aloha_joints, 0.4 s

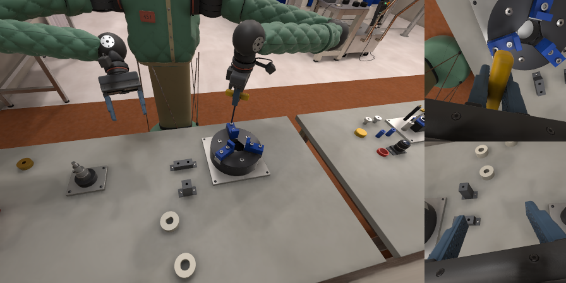R joints 94 47 -101 139 -146 74 87, 652 -70 230, 75 22 -62, 28 -96 0, 80. L joints 77 64 -71 130 -90 99 128, 589 285 226, 1 -1 -100, 90 -44 1, 17. Torso joints 678. Camera 1131 113 648, -64 12 -76, 11 99 6
[1.339, 1.121, -1.234, 2.264, -1.576, 1.720, 2.241, 0.16, 1.647, 0.816, -1.764, 2.423, -2.556, 1.300, 1.520, 0.73, 0.678]

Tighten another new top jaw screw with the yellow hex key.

[1.325, 1.118, -1.235, 2.264, -1.589, 1.718, 2.433, 0.00, 1.646, 0.816, -1.764, 2.423, -2.556, 1.300, 1.521, 0.73, 0.678]
